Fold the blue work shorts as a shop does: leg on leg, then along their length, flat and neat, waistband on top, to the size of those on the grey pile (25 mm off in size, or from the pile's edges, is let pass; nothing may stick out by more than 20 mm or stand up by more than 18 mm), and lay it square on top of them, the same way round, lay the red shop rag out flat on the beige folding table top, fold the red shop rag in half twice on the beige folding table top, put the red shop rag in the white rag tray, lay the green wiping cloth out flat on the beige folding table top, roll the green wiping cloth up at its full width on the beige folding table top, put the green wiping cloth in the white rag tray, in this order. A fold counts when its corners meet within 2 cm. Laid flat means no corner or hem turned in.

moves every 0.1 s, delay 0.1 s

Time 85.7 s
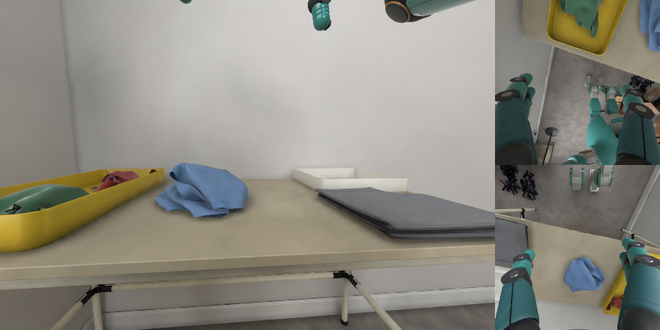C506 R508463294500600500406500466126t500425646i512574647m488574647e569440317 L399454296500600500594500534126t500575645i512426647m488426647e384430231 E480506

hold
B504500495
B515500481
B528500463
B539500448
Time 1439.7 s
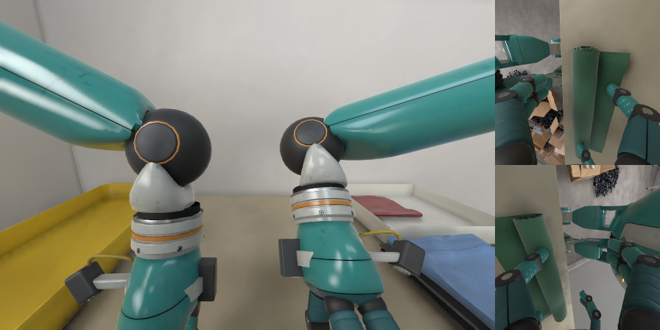C514 R519551263500579438500438421090t500446645i512553647m488553647e587479280 L482559269500596471502529596090t500554645i512447646m488447647e415469284 E500514

L500504500
L500503500501500500500
L500503500
hold
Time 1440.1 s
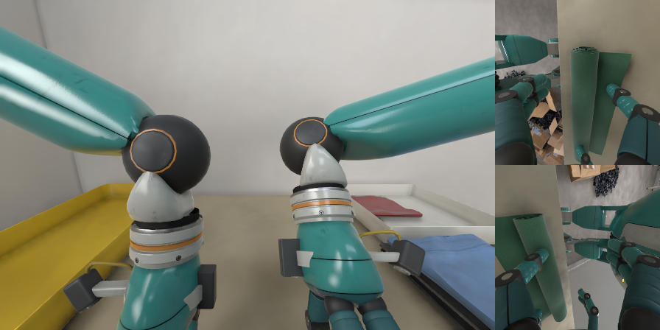C514 R519551263500579438500438421090t500446645i512553647m488553647e587479280 L482560269500596472502528596090t500554645i512447646m488447647e416470284 E500514

hold
R500500500
hold
Lt500502500
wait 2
R500497500502500500500
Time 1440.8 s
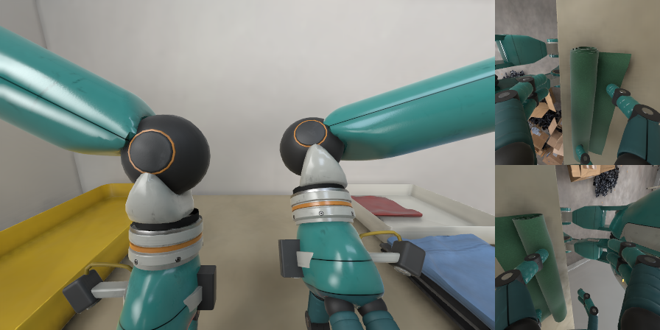C514 R519551262500579438500438421090t500446645i512553647m488553647e587479280 L482560270500596473502527596089t500553645i512447646m488447647e416469284 E500514

R500495500505500500500
R500495502507500500500e503487500
R500498505509500500500
R499501511510500501500 Lt500503500
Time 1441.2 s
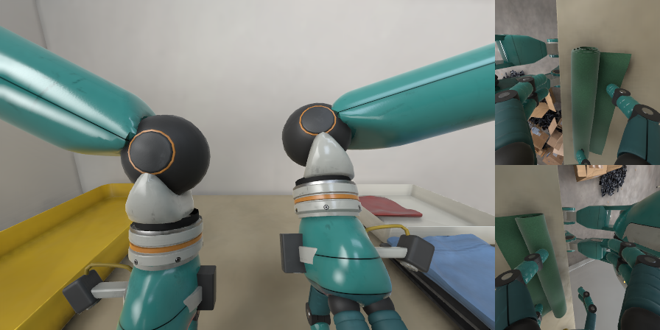C514 R519549263500584445499445416090t500446645i512553647m488553647e588476280 L482560270500596473502527596090t500553645i512447646m488447647e416469284 E500514

R499505514510500500500
R500507512510500500500 Lt500503501
R500508508509500500500
R500510504508500500500
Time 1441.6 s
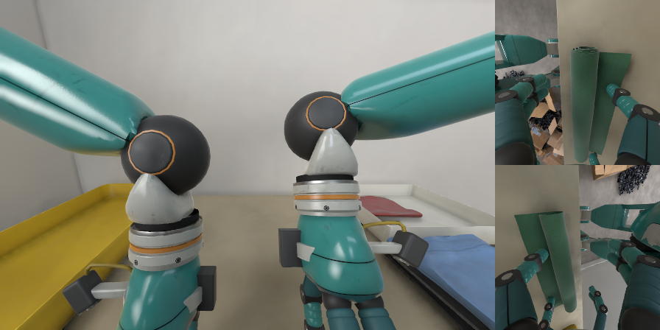C514 R519552269499591459500459409090t500446645i512553647m488553647e588474280 L482560269500596473502527596090t500554646i512447646m488447647e416470284 E500514

R500512502507500500500 Lt500503500
R500513501507500500500
R500511501506500500500
R500509500504500500500
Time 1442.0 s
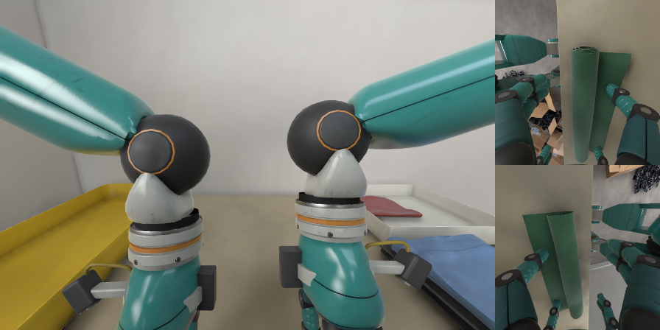C514 R519557270500595469499469405090t500446645i512553647m488553647e588474280 L482560269500596473502527596090t500554646i512447646m488447647e416469284 E500514

R501507500
R500505500501500501500 Lt500504499
R500505500
R501504500e498499501
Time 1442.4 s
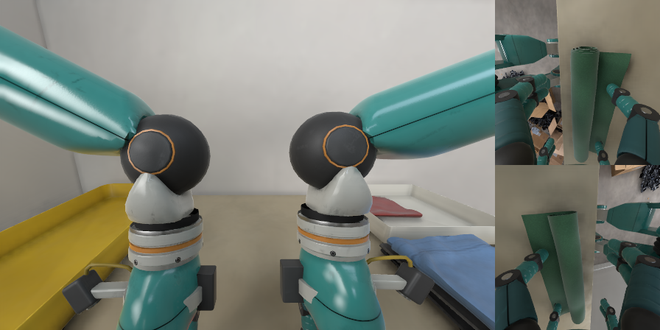C514 R519560270499596472500472404090t500446645i512553647m488553647e588476280 L482560269500596473502527596090t500554646i512447646m488447647e416469284 E500514

R500503500
R500502500501500500500
hold
Lt500502500
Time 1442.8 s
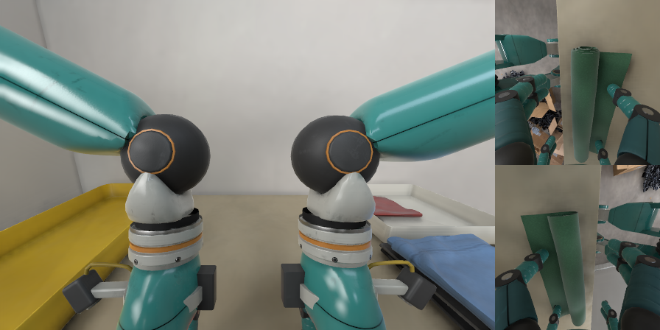C514 R519561270499596473500473404089t500447645i512553647m488553647e588475280 L482560269500596473502527596091t500555645i512447646m488447647e416469284 E500514

Rt500499501
hold
hold
Rt500498500
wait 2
R500502498 L499502498t500501500
R500502496t500498500 L499502496
R500501493 L499503494
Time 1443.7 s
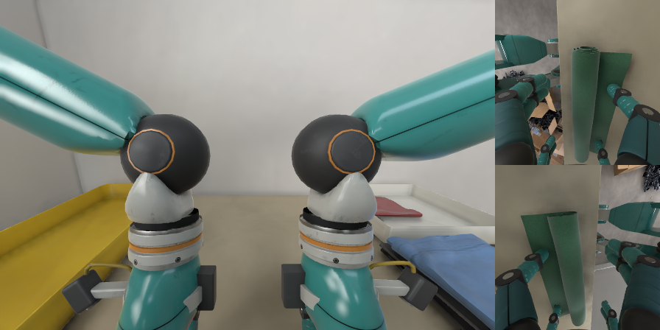C514 R519561269499596473500473404090t500446646i512553647m488553647e588475280 L482560269500596473502527596091t500555645i512447646m488447647e415469284 E500514

R500501492 L499503491
R500501492 L499503490t500499501
R501501492 L499503491t500498501
R501501492t500501500 L499503492t500497501
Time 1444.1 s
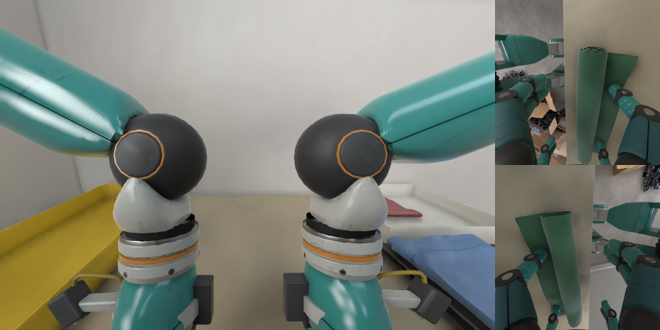C514 R519560267499596473500473404092t500444646i512553647m488553647e588475280 L482560267500596474502526596093t500557645i512447646m488447647e415469284 E500514

R500502492 L499503492t500496501
R500502492t500502500 L499503492t500496501
R501501492 L499502492
R501501492t500502500 L499502492t500496500
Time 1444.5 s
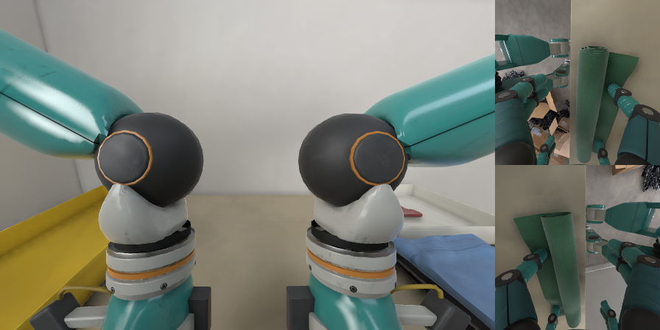C514 R519561264499596473500473404092t500444645i512553647m488553647e588476280 L482560264500596474502526596092t500556646i512447646m488447647e415470284 E500514

R500501493t500502500 L499502493t500497500
R500501493 L499502493
R500501494 L500502493
R500501495 L500502493
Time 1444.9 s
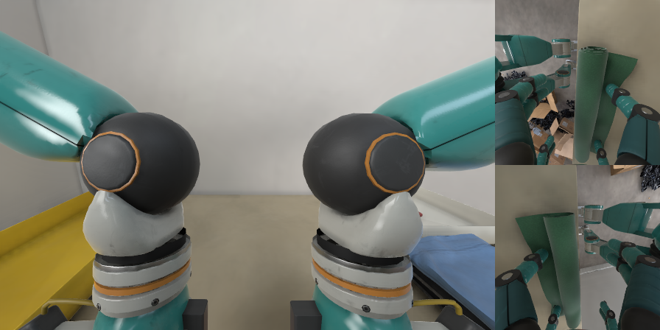C514 R519561260499596473500473404090t500446645i512553647m488553647e588476280 L482560261500596473502527596089t500553646i512447646m488447647e415470284 E500514

R500501494 L499502493
R500502494 L499502494t500501500
R500502494 L500501494
R500502493 L500501494
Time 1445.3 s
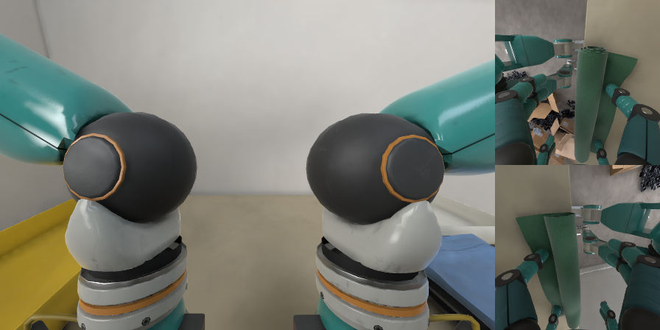C514 R519561258499596473500473404090t500446645i512553647m488553647e588476280 L482560259500596473502527596089t500553646i512447646m488447647e415470284 E500514

R501502493 L500501495
R501502494t500501501 L500501495
R500501495 L499501495
R500501494 L499502495
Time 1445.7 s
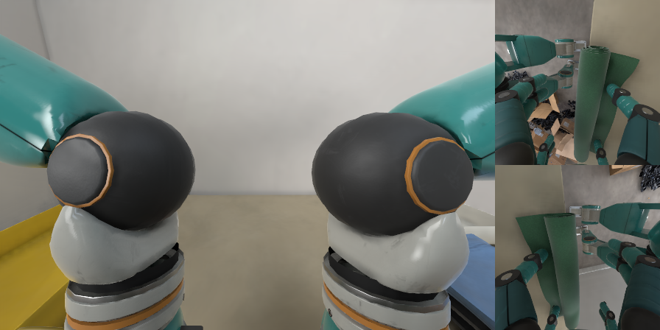C514 R519561256499596474500474404090t500445645i512553647m488553647e588477280 L482560257500596473502527596090t500554645i512447646m488447647e416471284 E500514

R501501494 L500502496
R501502496 L500502496
R501502498t500502500
R501502498
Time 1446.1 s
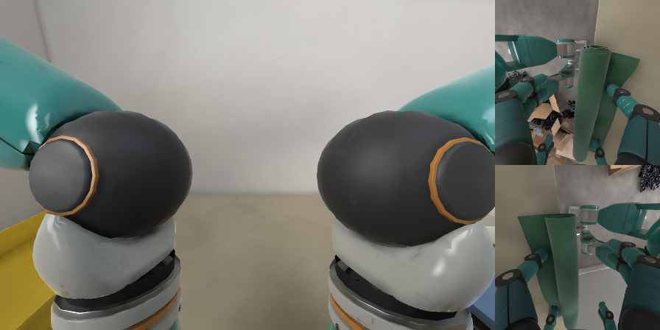C514 R519561254499596474500474404091t500445646i512553647m488553647e588477280 L482560255500596473502527596090t500554645i512447646m488447647e416471285 E500514

Lt500500501
hold
hold
L500502499
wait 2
Lt500499500
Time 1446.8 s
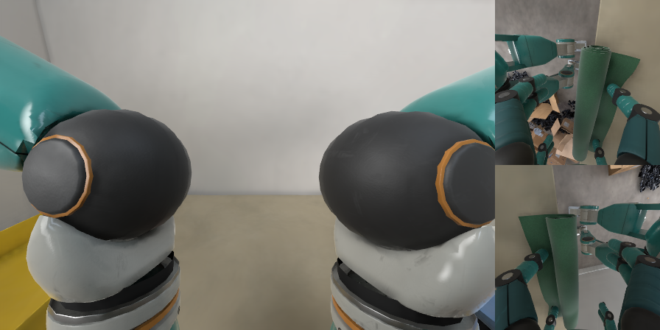C514 R519561254499596473500473404090t500446645i512553647m488553647e588477280 L482560255500596473502527596090t500554646i512447646m488447647e416471285 E500514

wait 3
R500502499 L499502498
L499502497
R500502497 L500502496t500499500
R499502496 L500502495
R500502496 L499502495
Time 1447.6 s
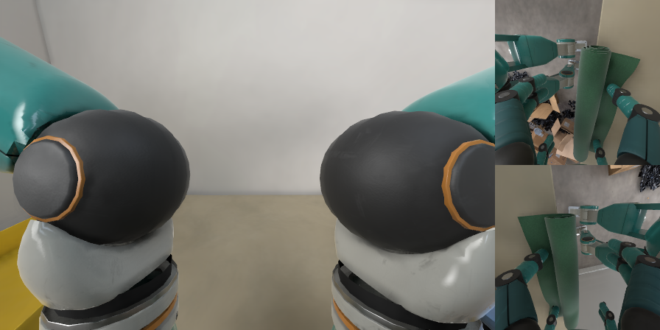C514 R519561253499596474500474404090t500446645i512553647m488553647e588477280 L482560254500596473502527596090t500554646i512447646m488447647e416471285 E500514

R500502496 L499502495e502499501
R500502496 L500502495
R500502496 L500502495
R500502496 L500502496
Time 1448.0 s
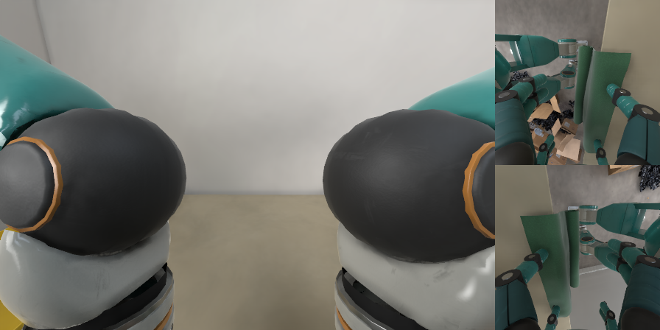C514 R519561252499596474500474403090t500446645i512553647m488553647e588478280 L482560252500596473502527596090t500554646i512447646m488447647e417470285 E500514

L500501496
R500502497 L499501496
R500501497 L499502497
hold
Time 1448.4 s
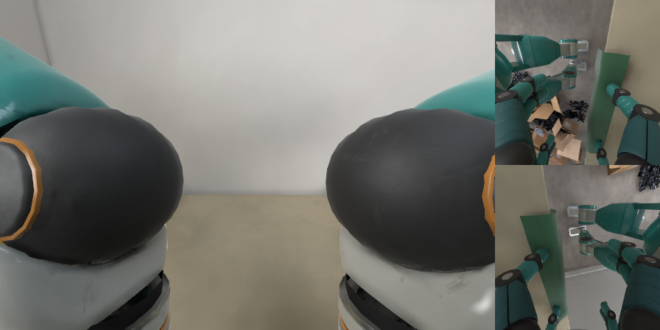C514 R519560250499596474500474404090t500446645i512553647m488553647e587478280 L482560251500596473502527596090t500554646i512447646m488447647e417470285 E500514

hold
hold
Rt500500501 Lt500500499
hold
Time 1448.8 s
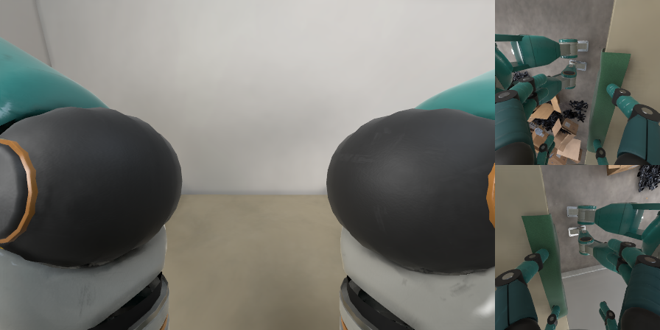C514 R519560250499596473500473404089t500447645i512553647m488553647e587478280 L482560251500596473502527596090t500554646i512447646m488447647e417470285 E500514

hold
L500501499
Lt500500501
Rt500499500
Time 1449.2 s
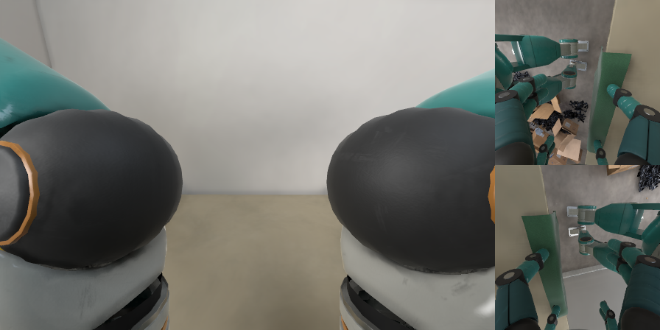C514 R519560250499596473500473404089t500447646i512553647m488553647e587478280 L482560251500596473502527596090t500554644i512447646m488447647e417471285 E500514

hold
Rt500499499 Lt500500501
hold
hold
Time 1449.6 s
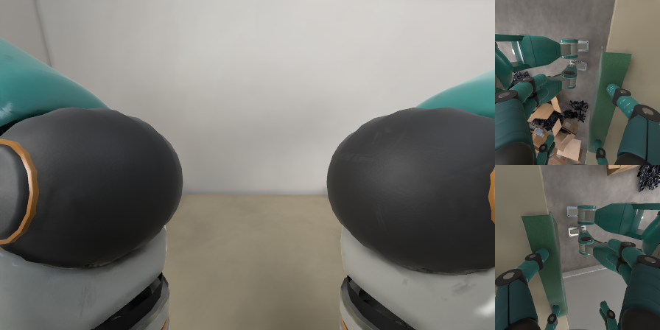C514 R519560250499596473500473404090t500446646i512553647m488553647e587478280 L482560251500596473502527596090t500554645i512447646m488447647e417471285 E500514

hold
hold
Rt500499500
hold
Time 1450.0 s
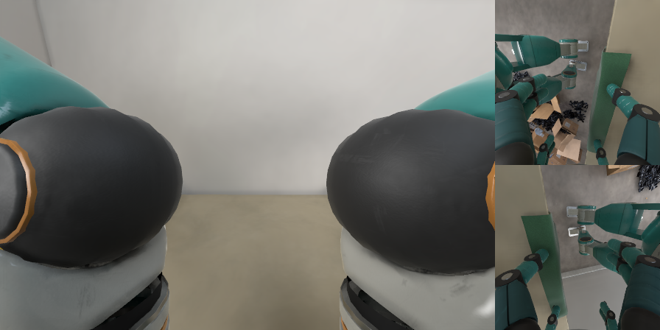C514 R519560250499596473500473404090t500446645i512553647m488553647e587478280 L482560251500596473502527596090t500554646i512447646m488447647e417471285 E500514

hold
hold
hold
hold
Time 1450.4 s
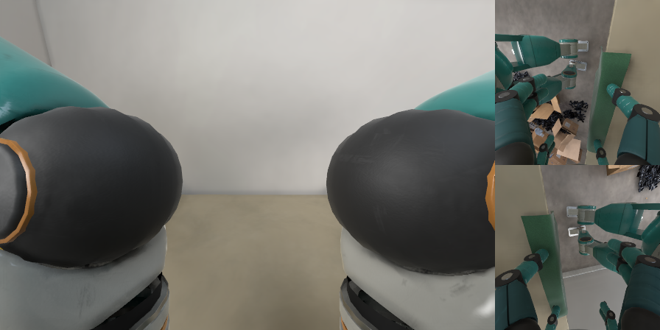C514 R519560250499596473500473404090t500446645i512553647m488553647e587478280 L482560251500596473502527596090t500554646i512447646m488447647e417471285 E500514

hold
Rt500499501
hold
hold
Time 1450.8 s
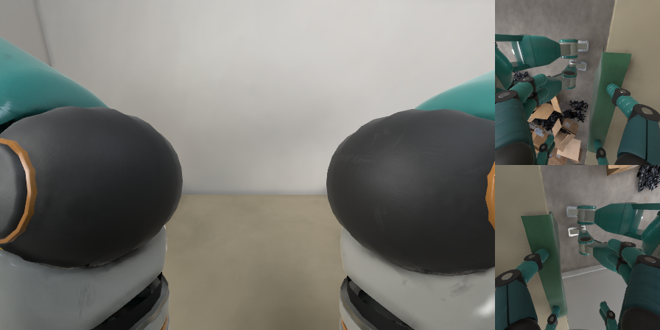C514 R519560250499596473500473404090t500446645i512553647m488553647e587478280 L482560251500596473502527596090t500554646i512447646m488447647e417471285 E500514

hold
hold
hold
hold
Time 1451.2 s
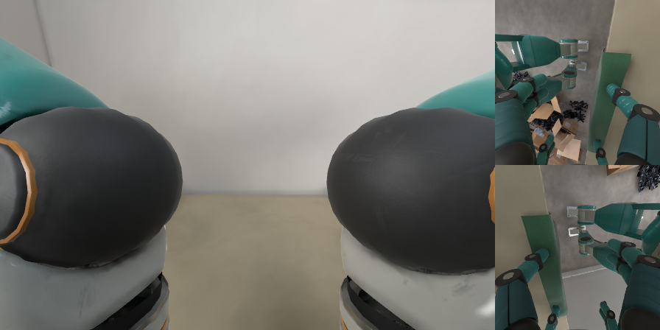C514 R519560250499596473500473404090t500446646i512553647m488553647e587478280 L482560251500596473502527596090t500554646i512447646m488447647e417471285 E500514

Lt500501500
Rt500498500
hold
Rt500498499
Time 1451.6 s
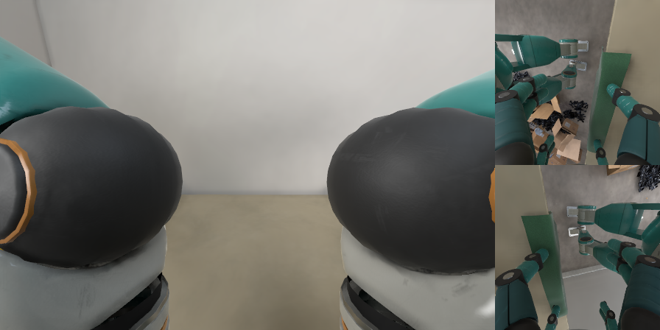C514 R519560250499596473500473404090t500446646i512553647m488553647e587478280 L482560251500596473502527596090t500554646i512447646m488447647e417471285 E500514

hold
hold
hold
hold
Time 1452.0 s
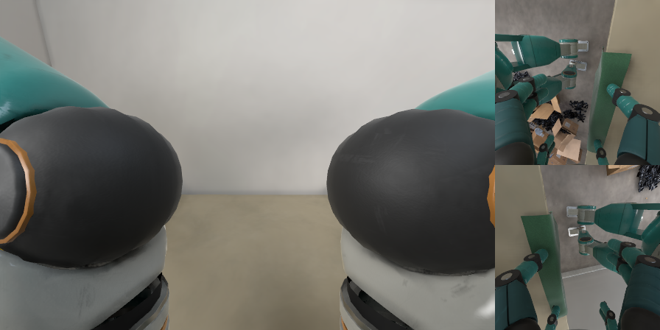C514 R519560250499596473500473404090t500446645i512553647m488553647e587478280 L482560251500596473502527596090t500554646i512447646m488447647e417471285 E500514

hold
hold
Lt500500499
Rt500499501
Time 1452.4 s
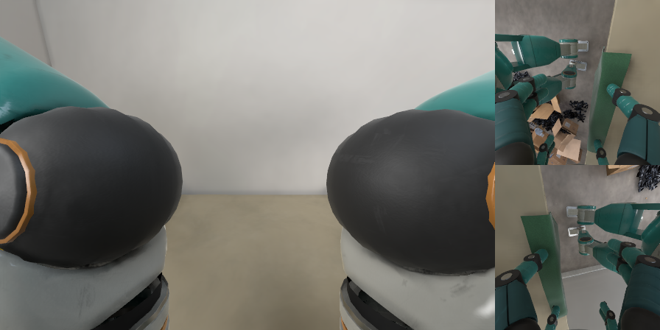C514 R519560250499596473500473404090t500446645i512553647m488553647e587478280 L482560251500596473502527596090t500554646i512447646m488447647e417471285 E500514

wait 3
Lt500500501
hold
hold
R500502501
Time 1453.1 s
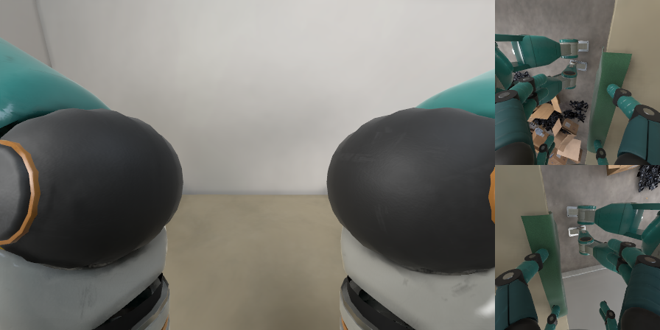C514 R519560250499596473500473404090t500446646i512553647m488553647e587478280 L482560251500596473502527596090t500554645i512447646m488447647e417471285 E500514

R500503502 L500502501
R500503503 L500502502
R501502503t500498499 L500502502
R501502504t500497499 L499502503
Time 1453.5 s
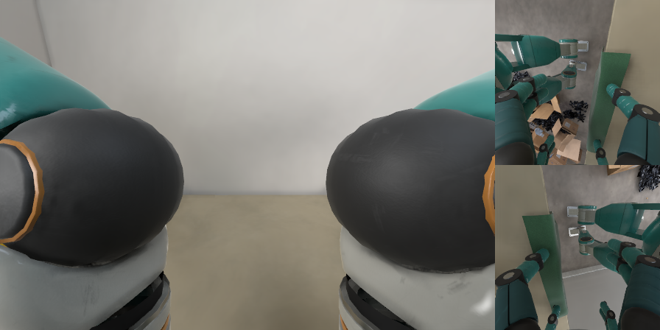C514 R519561251499596473500473404089t500447646i512553647m488553647e587478280 L482560251500596473502527596089t500553645i512447646m488447647e417471285 E500514

R500502504t500496499 L499502503
R500502504 L500502504t500503500
R500502504t500495500 L500502504
R500502504t500494500 L499502504t500504500
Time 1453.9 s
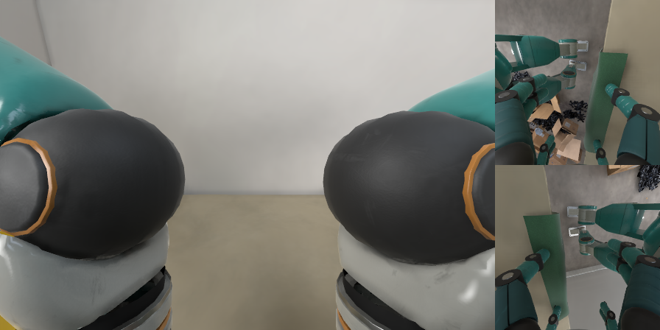C514 R519561251499596473500473404088t500448645i512553647m488553647e588478280 L482560252500596473502527596088t500552646i512447646m488447647e417470285 E500514

R500502504 L499502503
Rt500494500 Lt500505500
Rt500494500
R500502502t500494500 Lt500506500
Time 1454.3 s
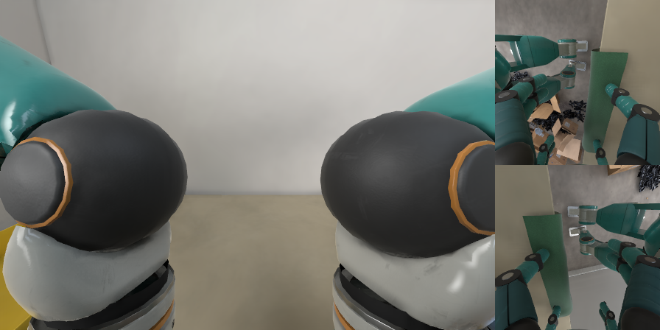C514 R519561252499596473500473404089t500447645i512553647m488553647e588478280 L482560253500596473502527596088t500552646i512447646m488447647e417470285 E500514

Rt500493500
hold
hold
L499503501
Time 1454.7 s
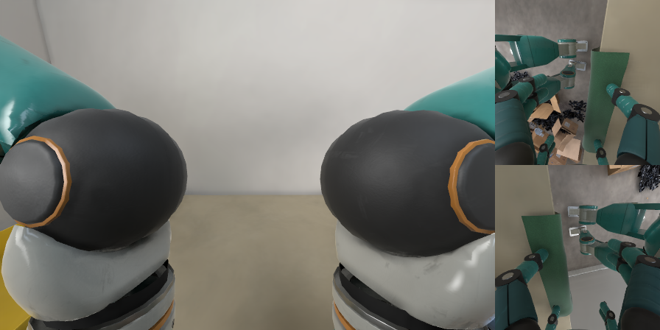C514 R519560252499596473500473404090t500446646i512553647m488553647e588478280 L482560253500596473502527596090t500554646i512447646m488447647e417470285 E500514

Lt500505499
hold
hold
Rt500496499
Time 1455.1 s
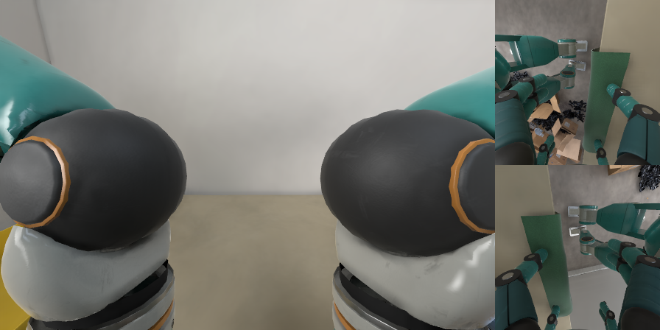C514 R521565258499596473501473404091t500445646i512553647m488553647e590482286 L484564258500596473501527596091t500555645i512447646m488447647e418474289 E500514

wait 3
Rt500496500 Lt500503500
hold
Rt500497500
hold
R500502502 Lt500502500
R500502503 L499503502
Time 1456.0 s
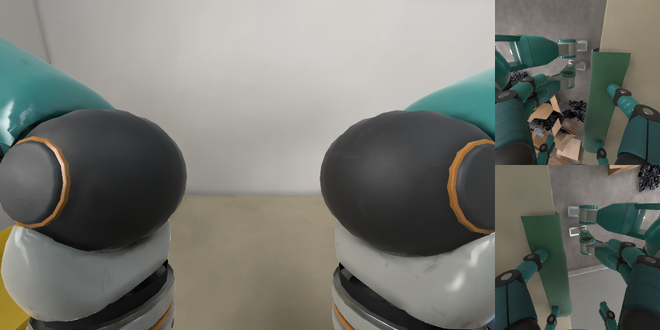C514 R519561252499596473500473404091t500445645i512553647m488553647e588478280 L482560253500596473502527596091t500555645i512447646m488447647e417470285 E500514

R500502505 L499503503
R500502505t500497501 L500502504
R500502505 L500502505
R500502506 L500503504
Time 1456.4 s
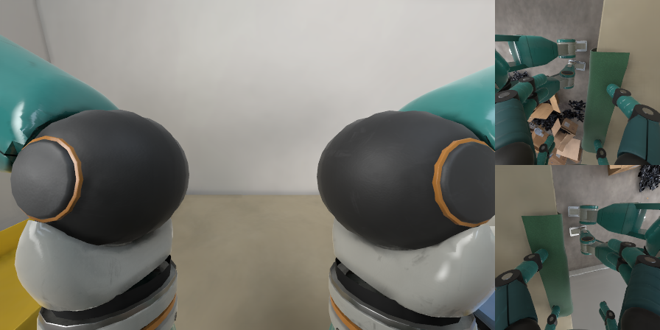C514 R519560253499596473500473404090t500446646i512553647m488553647e588478280 L482560254500596473502527596090t500554645i512447646m488447647e416470285 E500514

R500502506t500496500 L499503504
R501502505 L499503505
R501502505t500495499
L500502503t500504501
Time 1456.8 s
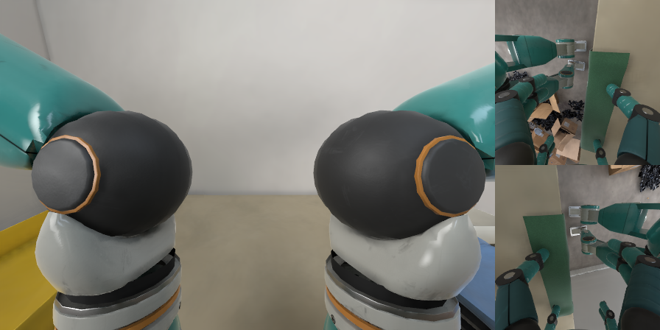C514 R521565260499596473501473404089t500447646i512553647m488553647e590481286 L484564261500596473501527596089t500553645i512447646m488447647e418474289 E500514

R500502503
Rt500495499
Lt500505500
hold
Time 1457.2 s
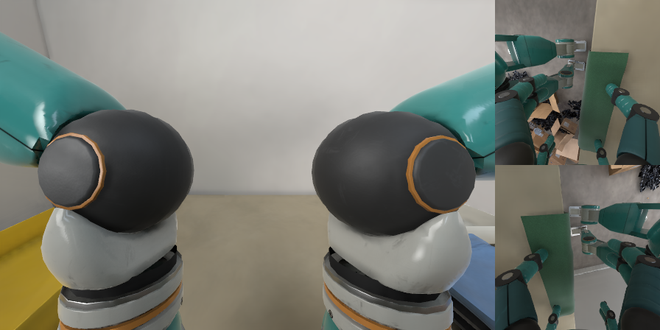C514 R519560256499596473500473404091t500445645i512553647m488553647e588477280 L482560256500596473502527596089t500553646i512447646m488447647e416470285 E500514

Lt500506499
hold
Rt500497500 L499503501
hold
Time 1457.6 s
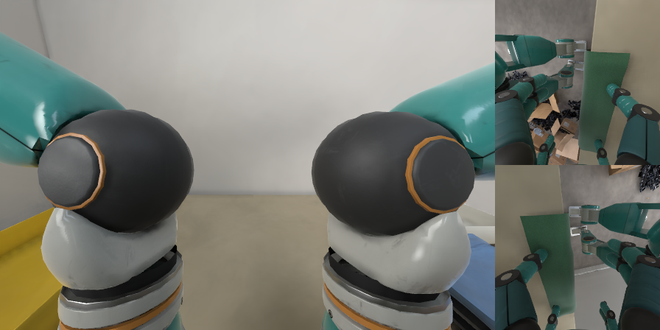C514 R519560256499596473500473404091t500445645i512553647m488553647e588477280 L482560256500596473502527596091t500554646i512447646m488447647e416470285 E500514

Rt500498500
hold
hold
R500502503 L499503502t500504499
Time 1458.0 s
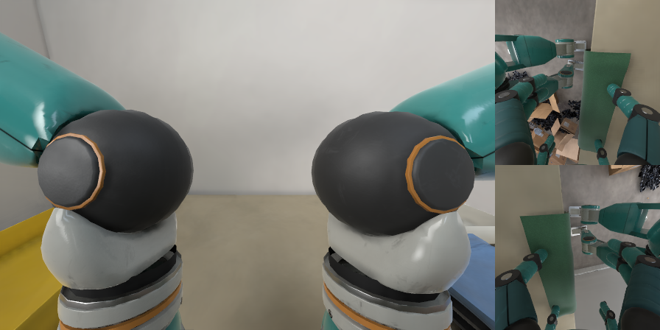C514 R519560256499596473500473404091t500445645i512553647m488553647e588477280 L482560256500596473502527596091t500555646i512447646m488447647e416470285 E500514

R500502505 L499503504
R501502507e498497501 L500503506
R501502508t500498501 L500503507t500503500
R501502509500500500500 L500504508500500500500
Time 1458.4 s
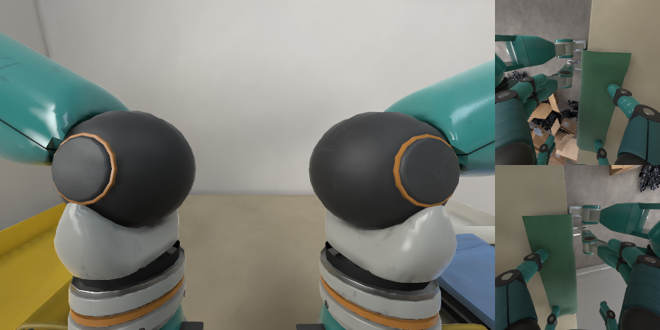C514 R519560257499596473500473404090t500446645i512553647m488553647e588476280 L482560258500596473502527596091t500555645i512447646m488447647e416470285 E500514

R500502509 L499504509
R500503509t500496500 L499503508
R499503509 L499503508
R500503510500500499500t500493499 L500503509
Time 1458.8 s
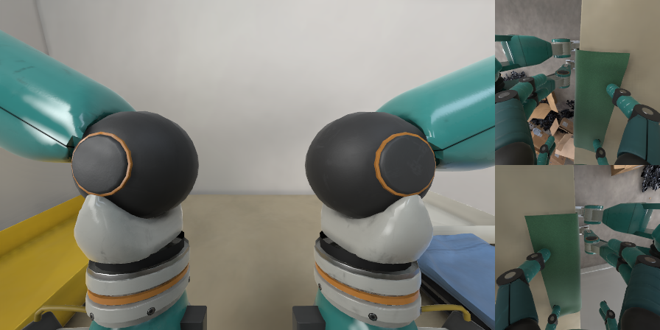C514 R521565266499597474501474403087t500449646i512553647m488553647e590480286 L484564266500597474501526597090t500553645i512447646m488447647e417474289 E500514

R500503509 L500503509
R500502508t500493499 L499503507
R500502506 L499503505
Rt500494499
